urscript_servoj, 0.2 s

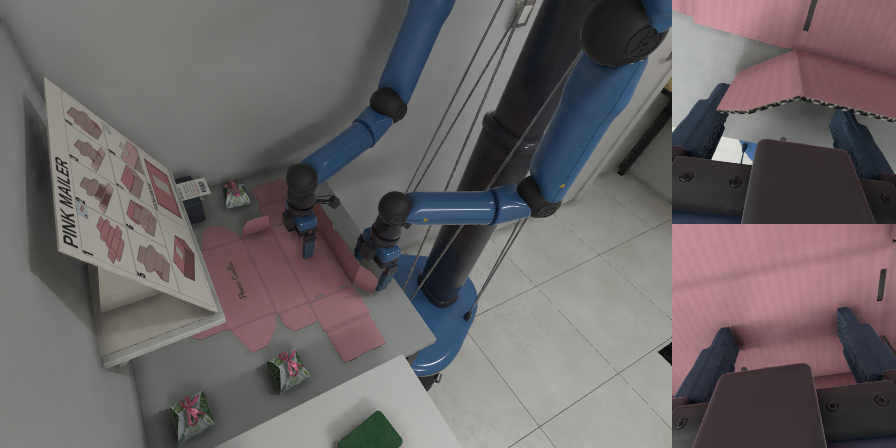R joints -20 13 70 0 -83 20, 482 -66 15, 1 0 -100, 0 -100 0, 94. L joints -22 -12 102 -3 -84 27, 364 112 32, 12 0 -99, 8 -100 1, 94. Torso joints 788. Base. Camera 772 572 875, -35 -56 -75, -89 45 8
servoj([-0.3547, 0.2312, 1.2301, -0.0013, -1.4573, 0.3513]) # right
rq_move(1) # right
servoj([-0.3825, -0.2039, 1.7741, -0.0483, -1.4610, 0.4681]) # left
rq_move(0) # left
set_torso([0.788])
set_base([0.000, 0.000, 0.0000])

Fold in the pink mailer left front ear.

servoj([-0.3507, 0.2419, 1.1624, 0.0058, -1.4107, 0.3456]) # right
servoj([-0.3975, -0.1869, 1.7409, -0.0645, -1.4105, 0.5840]) # left
rq_move(15) # left
set_torso([0.787])
set_base([0.000, 0.000, 0.0010])
